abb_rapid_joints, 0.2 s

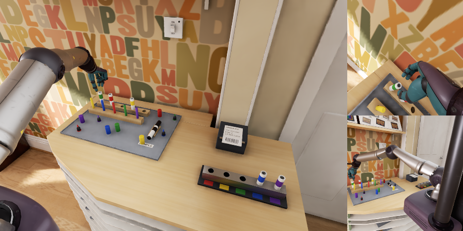R joints -16 76 22 31 -35 40 22, 796 287 125, -1 0 -100, 98 22 -1, 38, tips 15 20 125, 24 73 126, 6 73 125, -10 40 66, -21 39 59. Torso joints 706. Base. Camera 18 -400 643, 76 26 -59, 32 -95 0
MoveAbsJ [-15.7,75.8,21.6,31.5,-35.4,39.7,22.4], vmax, fine, tool0;
g_MoveTo 38.2;
Set_thumb [14.8,20.0,124.7];
Set_index [23.6,73.3,125.5];
Set_middle [6.2,73.1,125.1];
Set_ring [-9.7,40.0,66.1];
Set_little [-21.0,39.0,59.3];
Set_torso [705.7];
Set_base [0.0,0.0,0.0];

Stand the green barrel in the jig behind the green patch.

MoveAbsJ [-16.0,76.8,21.4,30.6,-35.5,39.1,22.6], vmax, fine, tool0;
g_MoveTo 38.5;
Set_thumb [14.8,20.1,124.7];
Set_index [23.6,73.6,125.6];
Set_middle [6.2,73.0,125.1];
Set_ring [-9.7,40.0,66.2];
Set_little [-21.5,39.7,59.3];
Set_base [0.0,-0.2,0.0];
